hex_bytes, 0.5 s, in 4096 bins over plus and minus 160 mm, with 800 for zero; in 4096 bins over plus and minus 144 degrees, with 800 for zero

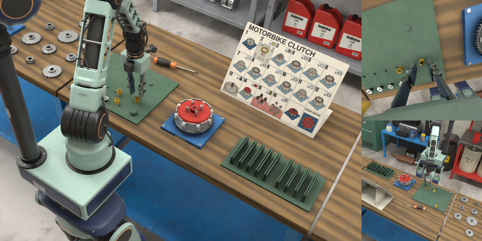R -118 1168 1269, 0 100 0, 84 0 -55, 33. Base. Camera 2113, 3 72 69, 100 -5 0

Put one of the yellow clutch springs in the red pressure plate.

8098028E2800800800C1E800800800
